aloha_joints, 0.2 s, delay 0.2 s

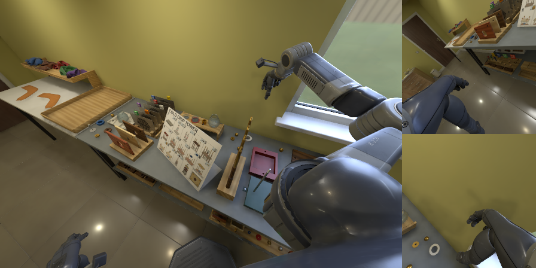R joints 78 99 -81 67 75 -65 29, 527 -605 395, 6 -5 -100, 79 -60 8, 70, tips 15 4 125, 24 89 126, 6 89 126, -10 40 66, -21 40 59. L joints 70 -40 -16 133 21 -62 -48, 298 296 126, 13 4 -99, -95 -28 -13, 96, tips 15 12 123, 21 -106 124, 4 -106 125, -13 -107 122, -28 -104 102. Torso joints 631. Base. Head -26 46. Camera 105 -37 733, 63 -30 -72, -44 -90 0
[1.214, -0.691, -0.283, 2.324, 0.372, -1.085, -0.836, 1.00, 0.015, 0.012, 0.123, 0.021, -0.106, 0.124, 0.004, -0.106, 0.125, -0.013, -0.107, 0.122, -0.028, -0.104, 0.102, 1.367, 1.726, -1.412, 1.169, 1.312, -1.134, 0.514, 0.73, 0.015, 0.004, 0.125, 0.024, 0.089, 0.126, 0.006, 0.089, 0.126, -0.010, 0.040, 0.066, -0.021, 0.040, 0.059, 0.631, 0.000, 0.000, 0.000, -0.450, 0.798]

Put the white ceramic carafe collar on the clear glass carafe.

[1.216, -0.688, -0.287, 2.332, 0.367, -1.095, -0.830, 1.00, 0.015, 0.012, 0.123, 0.021, -0.106, 0.124, 0.004, -0.106, 0.125, -0.013, -0.107, 0.122, -0.028, -0.104, 0.102, 1.362, 1.574, -1.528, 1.176, 1.190, -0.975, 0.570, 0.77, 0.015, 0.003, 0.125, 0.024, 0.091, 0.126, 0.006, 0.092, 0.126, -0.010, 0.040, 0.066, -0.021, 0.039, 0.059, 0.628, 0.000, 0.000, 0.000, -0.449, 0.798]
